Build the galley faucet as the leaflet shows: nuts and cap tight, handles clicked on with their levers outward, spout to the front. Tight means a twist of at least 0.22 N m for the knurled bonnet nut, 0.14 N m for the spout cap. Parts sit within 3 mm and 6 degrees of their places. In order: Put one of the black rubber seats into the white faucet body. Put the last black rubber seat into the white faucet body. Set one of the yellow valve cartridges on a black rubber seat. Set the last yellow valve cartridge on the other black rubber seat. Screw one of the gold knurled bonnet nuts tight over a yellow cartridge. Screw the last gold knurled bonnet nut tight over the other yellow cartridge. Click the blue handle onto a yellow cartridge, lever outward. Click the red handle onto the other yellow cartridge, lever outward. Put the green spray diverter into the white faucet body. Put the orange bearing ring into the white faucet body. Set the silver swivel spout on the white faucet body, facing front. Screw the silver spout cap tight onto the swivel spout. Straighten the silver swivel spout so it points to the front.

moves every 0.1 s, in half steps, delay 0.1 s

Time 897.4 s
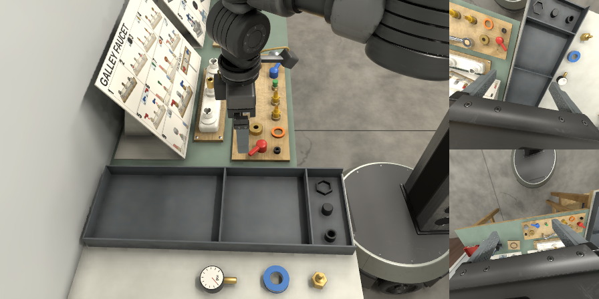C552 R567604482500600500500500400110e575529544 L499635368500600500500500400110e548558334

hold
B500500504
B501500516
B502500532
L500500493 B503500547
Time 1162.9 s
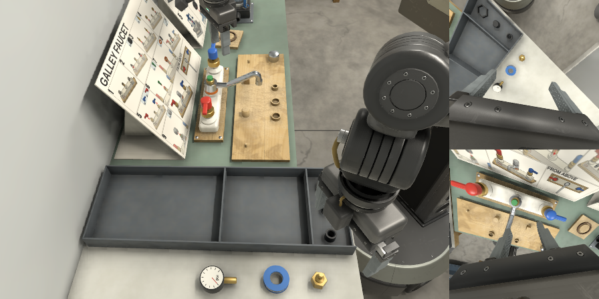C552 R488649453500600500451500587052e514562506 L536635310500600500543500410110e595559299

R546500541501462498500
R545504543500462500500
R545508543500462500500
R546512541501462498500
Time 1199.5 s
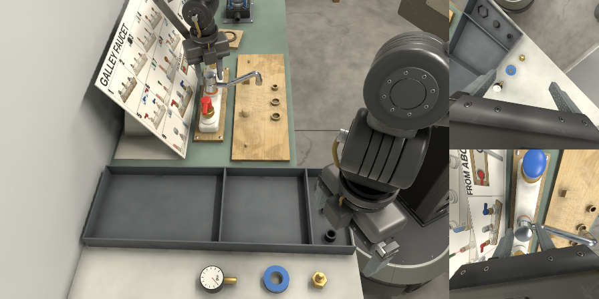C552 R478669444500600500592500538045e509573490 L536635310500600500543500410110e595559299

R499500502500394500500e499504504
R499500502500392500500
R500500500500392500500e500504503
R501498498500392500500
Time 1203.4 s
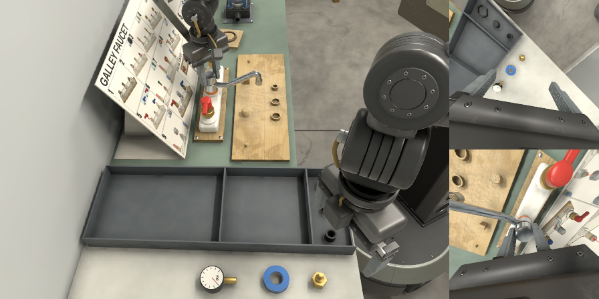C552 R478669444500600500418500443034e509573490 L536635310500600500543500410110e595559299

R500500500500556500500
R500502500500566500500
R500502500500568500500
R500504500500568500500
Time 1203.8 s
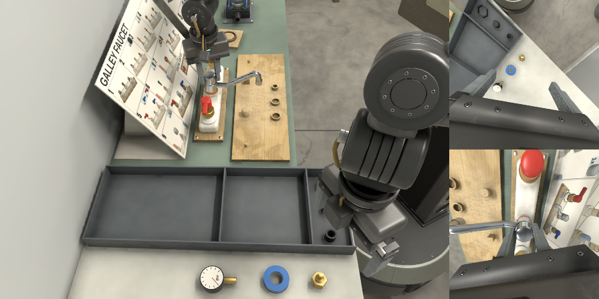C552 R478669444500600500402500480034e509575491 L536635310500600500543500410110e595559299

R500504500500570500500
R500504500500570500500
R500502500500568500500
R500502500500570500500
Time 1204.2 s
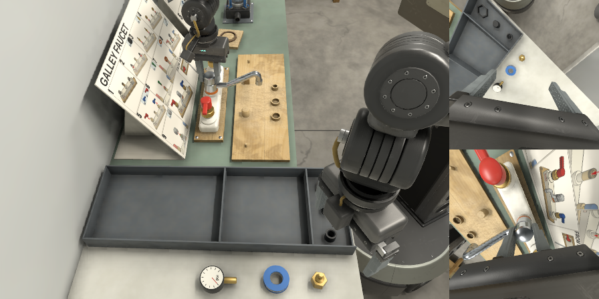C552 R478669444500600500405500530034e508578492 L536635310500600500543500410110e595559299

R500502500500570500500
R501502498500570500500
R501502498500570500500
R501502498500570500500
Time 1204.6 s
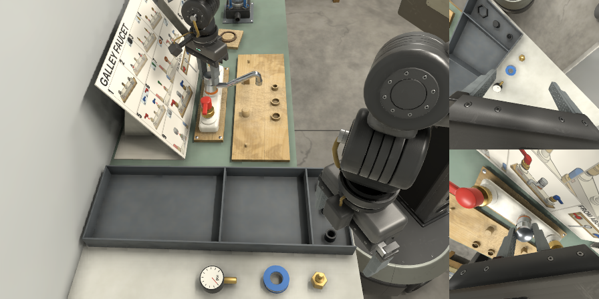C552 R478669444500600500431500572034e508581492 L536635310500600500543500410110e595559299

R501502498500570500500
R501502498500570500500
R501502498500570500500
R501502498500570500500
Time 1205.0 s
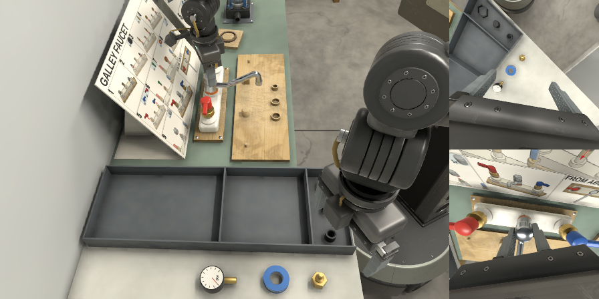C552 R478669444500600500475500597034e508584493 L536635310500600500543500410110e595559299

R501502498500570500500
R501502498498568499500
R501502498498568499500
R501502498500570500500
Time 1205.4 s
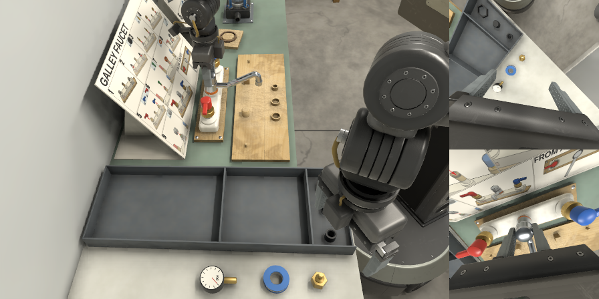C552 R478669444500600500525501597034e508586494 L536635310500600500543500410110e595559299

R501502498500570500500
R501502498500570500500
R501502498501570498500
R501502498498570499500
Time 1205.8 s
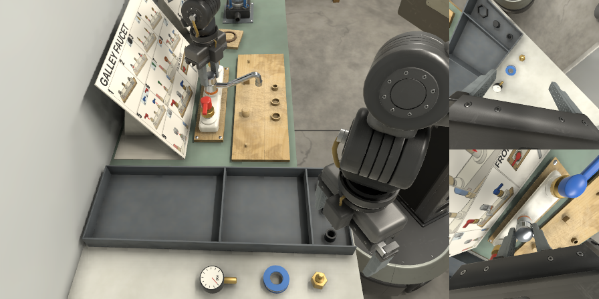C552 R478670444500600500569500573034e508589494 L536635310500600500543500410110e595559299

R501502498498570499500
R501500498500570500500
R501502498500570500500
R501502498500570500500
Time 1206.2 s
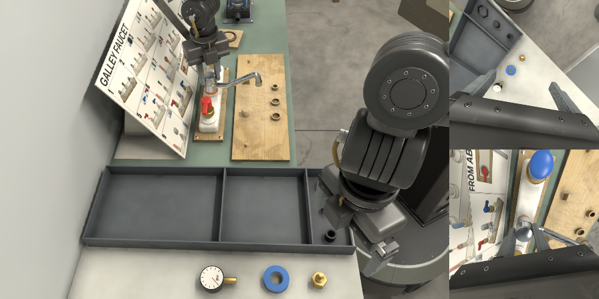C552 R478670444500600500593500536034e508590494 L536635310500600500543500410110e595559299

R501502498500570500500
R500500500500482500500
hold
R500498503500476500497
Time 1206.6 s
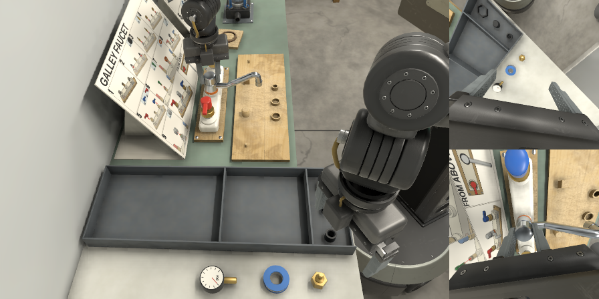C552 R478670443500600500599500517033e508590494 L536635310500600500543500410110e595559299

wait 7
R500498503500500500493
hold
hold
R500498503500500500504
hold
hold
R500498503500504500500
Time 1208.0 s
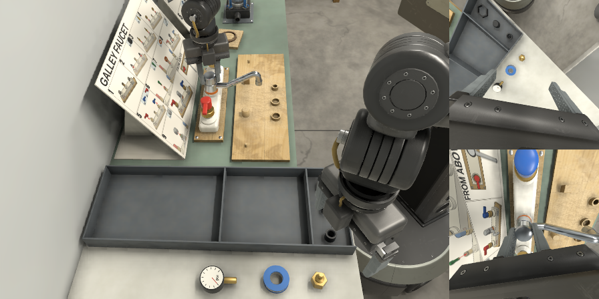C552 R478670443500600500598500520033e508590494 L536635310500600500543500410110e595559299

R500498503500508500500
R500498503500510500500e500492500 Le500500500
R500498503500510500500
R500498503500510500500e501488498 Le500500500
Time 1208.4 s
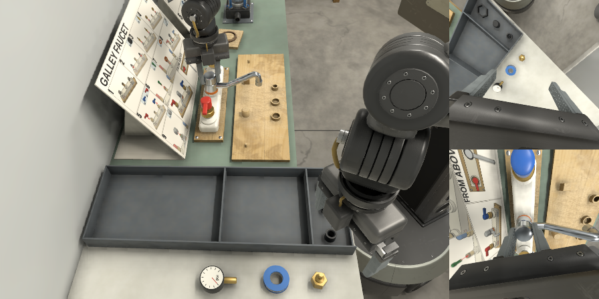C552 R478670443500600500599501515033e508589494 L536635310500600500543500410110e595559299

R500498503500512500500
R500498503500512500500e500488497
R500498503500510500500 Le500500500
R500498503500510500500e500486500
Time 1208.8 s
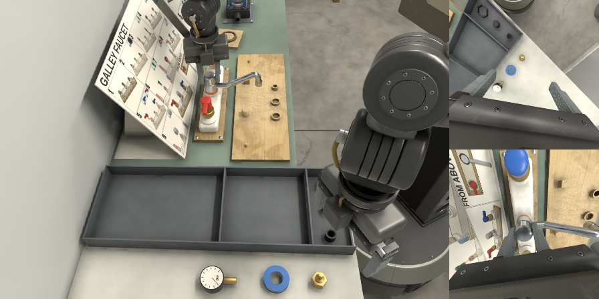C552 R478670443500600500600500508033e508587494 L536635310500600500543500410110e595558299

R500498503500510500500
R500498503500508500500
hold
hold
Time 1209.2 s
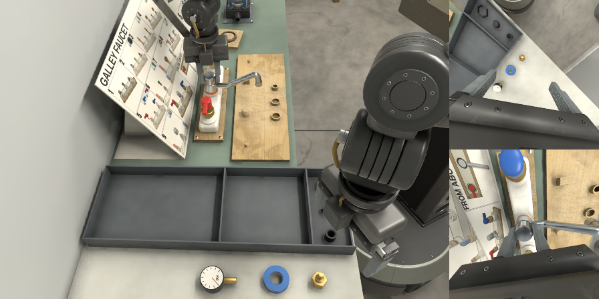C552 R478670443500600500600500503033e508586494 L536635310500600500543500410110e595558299

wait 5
R500498503500504500500
R500498503500508500500e500492497
R500498503500512500500 Le500500500
R502498501500512500500e501488498
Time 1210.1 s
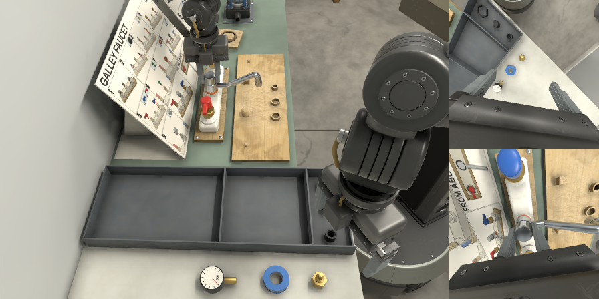C552 R478670443500600500600500500033e508585493 L536635309500600500543500410110e595558299

R502498501500512500500
R502498501500510500500e501484496
R502498501500510500500
R502498501500512500500e500484497
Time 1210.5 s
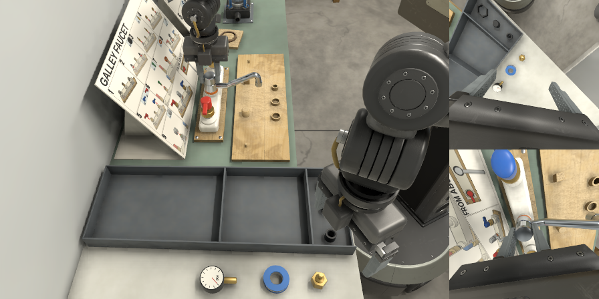C552 R478670443499600500600501493033e508584493 L536635310500600500543500410110e595559299

R500498503500512500500
R500498503500510500500
hold
hold
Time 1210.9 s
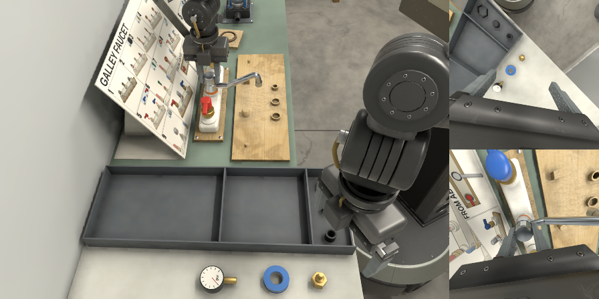C552 R478670443499600500599501486033e508582493 L536635309500600500543500410110e595558299

hold
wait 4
R502500501500506500500e501490498
R502500501498510499500
R502500501498510499500e501488498
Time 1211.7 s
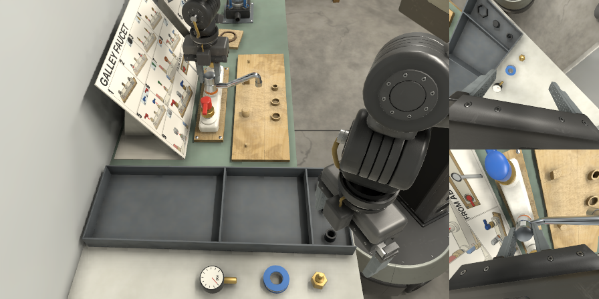C552 R478670443499600500599501485033e508581492 L536635310500600500543500410110e595558299

R500498503500510500500
R500498503500510500500
R500498503500510500500
R500498503500510500500
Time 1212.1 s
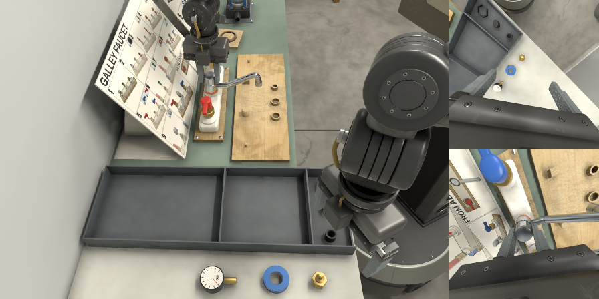C552 R478670443499600500598500479033e508580492 L536635310500600500543500410110e595558299

R500498503500510500500
hold
hold
hold
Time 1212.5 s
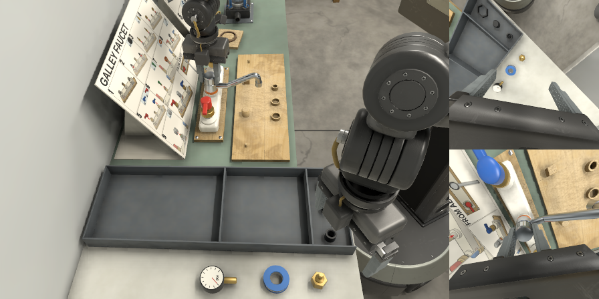C552 R478670443499600500597500475033e508580492 L536635310500600500543500410110e595558299

hold
R502498501500504500500
hold
hold
R502498501500504500518
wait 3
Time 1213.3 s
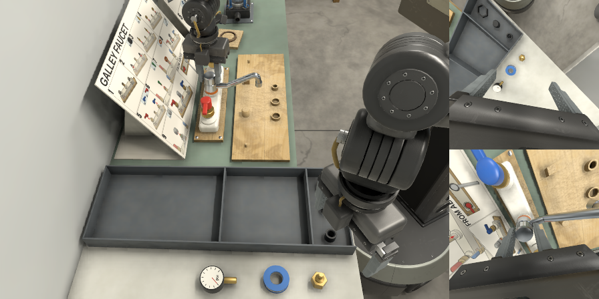C552 R478670444500600500596500473044e508580492 L536635310500600500543500410110e595558299

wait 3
R500500500
hold
R500502500
hold
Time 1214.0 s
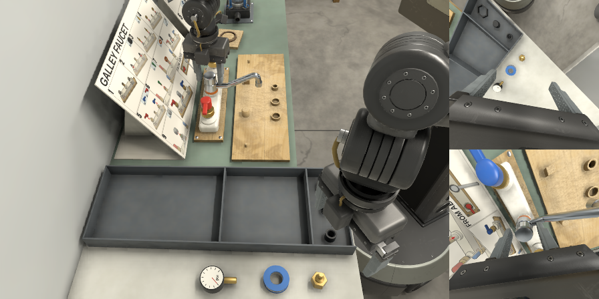C552 R478670444500600500596500472051e508580492 L536635310500600500543500410110e595558299

hold
hold
R501492498500496500500e501486496
R503486500500492500500
R503478500500482500500e503468500
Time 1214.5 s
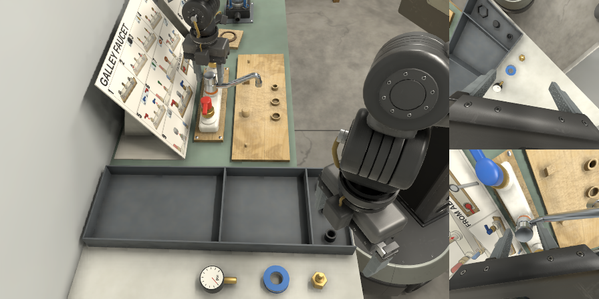C552 R478670444500600500596500473051e508579492 L536635310500600500543500410110e595558299

R503474502500470500500
R506468499500462500500
R510470500500460500500
R513470499500462500500
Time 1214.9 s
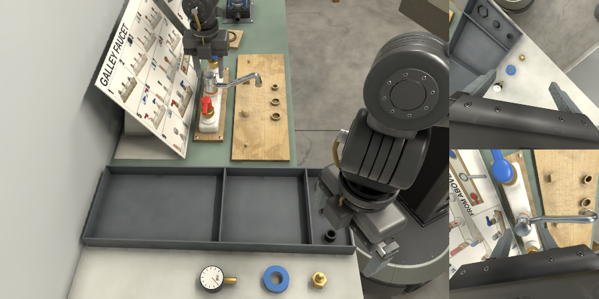C552 R479664444500600500600500492051e509573492 L536635310500600500543500410110e595558299

R514472501501462498500
R517470497501462498500e508470503
R521472498500462500500
R524474498500462500500
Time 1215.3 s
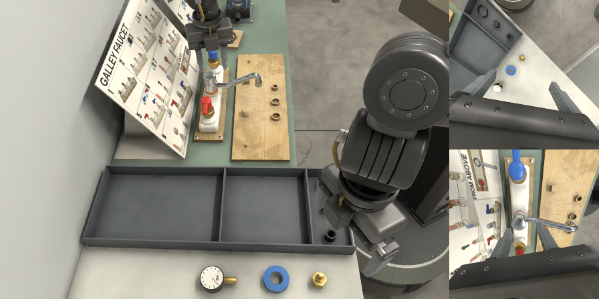C552 R481658443500600500598500520051e510568493 L536635310500600500543500410110e595558299

R526476499500462500500
R526480499500462500500
R526482499500462500500
R528486498501462498500
